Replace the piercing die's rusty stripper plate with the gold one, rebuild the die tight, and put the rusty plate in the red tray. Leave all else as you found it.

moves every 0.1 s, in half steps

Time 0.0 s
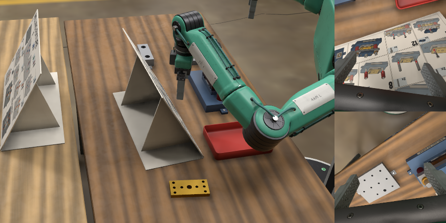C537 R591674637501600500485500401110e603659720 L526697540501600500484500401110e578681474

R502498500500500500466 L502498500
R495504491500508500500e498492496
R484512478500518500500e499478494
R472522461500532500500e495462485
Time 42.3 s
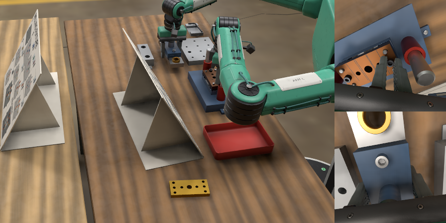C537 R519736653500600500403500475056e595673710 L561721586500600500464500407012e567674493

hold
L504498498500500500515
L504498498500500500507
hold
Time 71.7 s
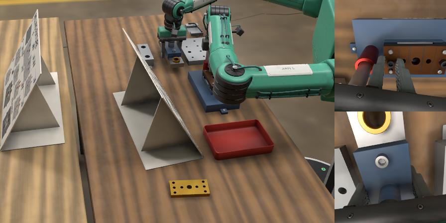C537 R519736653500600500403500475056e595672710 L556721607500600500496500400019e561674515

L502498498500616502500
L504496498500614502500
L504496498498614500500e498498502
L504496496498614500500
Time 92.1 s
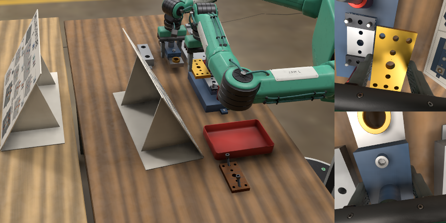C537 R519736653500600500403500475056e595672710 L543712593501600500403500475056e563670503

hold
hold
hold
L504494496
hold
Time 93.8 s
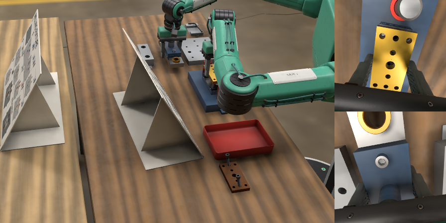C537 R519736653500600500403500475056e595672710 L559720596501600500403501476056e563674504

L504510498
L504512498
L502514498
L504512498
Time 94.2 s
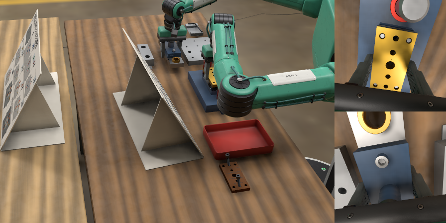C537 R519736653500600500403500475056e595672710 L559723596501600500403500476056e563677504

L504506498
hold
hold
L504498498502500502516
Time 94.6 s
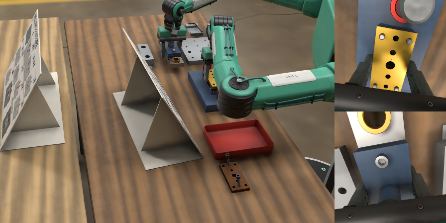C537 R519736653500600500403500475056e595672710 L559725596501600500403500476056e563677504

L504496498
hold
hold
L502494498
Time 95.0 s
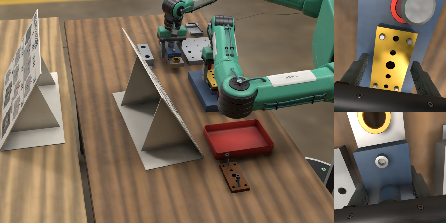C537 R519736653500600500403500475056e595672710 L559725596500600500403500476072e563677504

L502476498
L502456496500500500460e498474500
L494446479500500500460
L484448458498500500464
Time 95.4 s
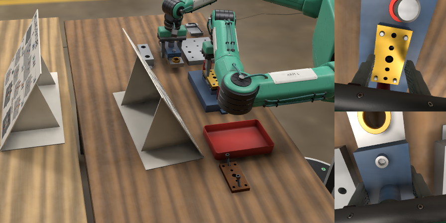C537 R519736653500600500403500475056e595672710 L558718595500600500403500476040e564673503

L473462433
L467476414
L476486401
L490492398
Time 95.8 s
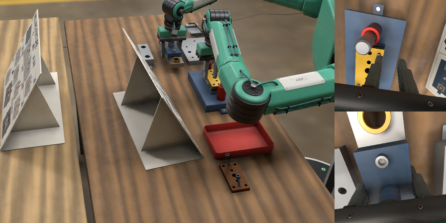C537 R519736653500600500403500475056e595672710 L552712578500600500403500476025e569671488

L507496398e550504411
L515498397e555500413
L519500395e561502416
L521502396e567506418
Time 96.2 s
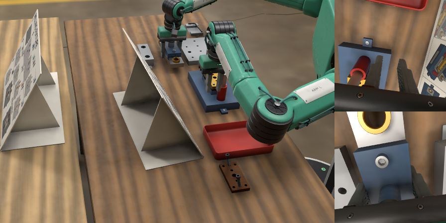C537 R519736653500600500403500475056e595672710 L554712557500600500403500476025e581672469

L521502396
L521502396
L521500396
L521500398
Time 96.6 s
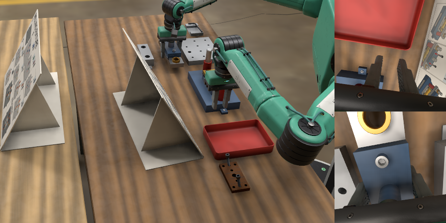C537 R519736653500600500403500475056e595672710 L557713535500600500403500476025e598673453

L521500398
L521502398
L521500396
L519500397
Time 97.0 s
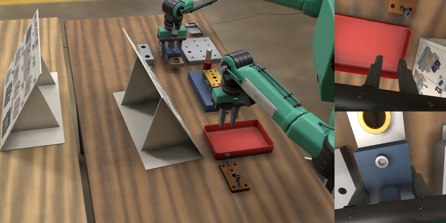C537 R519736653500600500403500475056e595672710 L561714514500600500403500476025e618674441

L518500403
L517502413
L514510441
L509518471
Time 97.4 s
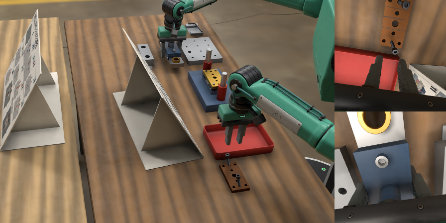C537 R519736653500600500403500475056e594672710 L564715496500600501403500476025e634673436

L505514492
hold
hold
hold
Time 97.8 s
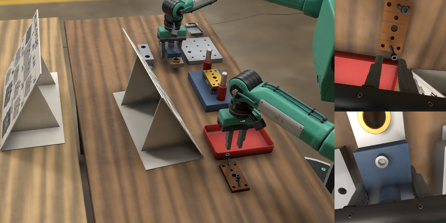C537 R519736653500600500403500475056e594672710 L564718495500600500403500476025e635673435

hold
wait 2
L504498502
hold
hold
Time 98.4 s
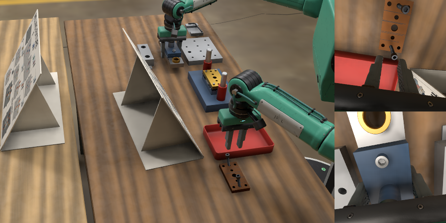C537 R519736653500600500403500475056e594672710 L564718495500600500403500476025e635673435

hold
L504496500500534500500
L504496500500570500500
L504496500500586502500
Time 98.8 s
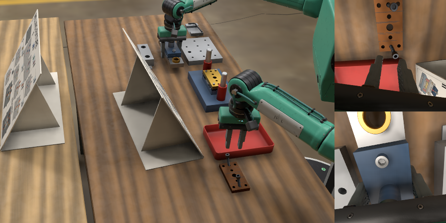C537 R519736653500600500403500475056e594672710 L564718495500600500400500507025e635673435

L504500502500580502503
L498510504498552500500
L491522507498520500495
L491528507
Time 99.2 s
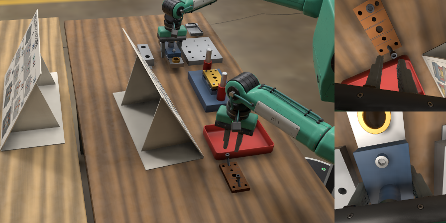C537 R519736653500600500403500475056e594672710 L562721496500600500407501537023e633674436

L493526505
L498522504
L500518502
L502514500
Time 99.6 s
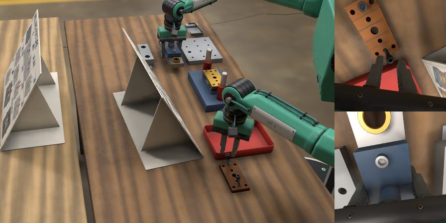C537 R519736653500600500403500475056e594672710 L561726497500600500407500537023e632675436

L504512500
L504506500
hold
L504498500
